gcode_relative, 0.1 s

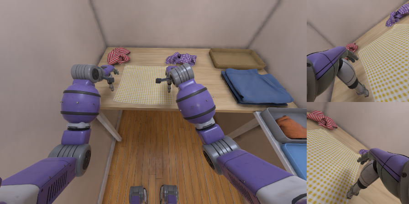R 601 -85 887, 21 0 -98, 98 0 21, 95, tips 15 -8 124, 24 102 126, 7 102 126, -10 40 66. L 611 221 886, 21 -1 -98, -98 6 -21, 95, tips 15 8 124, 23 -102 125, 6 -102 125, -10 -40 66. Base. Head 0 54. Camera 154 0 1318, 58 0 -81, 0 -100 0

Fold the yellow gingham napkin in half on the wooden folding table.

T1 G91 G1 X-14.0 Y-0.2 Z-3.0 A0.0 B-1.0 C0.0 S96.0
T2 G91 G1 X-12.8 Y-0.2 Z-3.0 A0.0 B-1.1 C0.4 S95.8
T2 M100 (middle) 0.0 -1.0 0.0
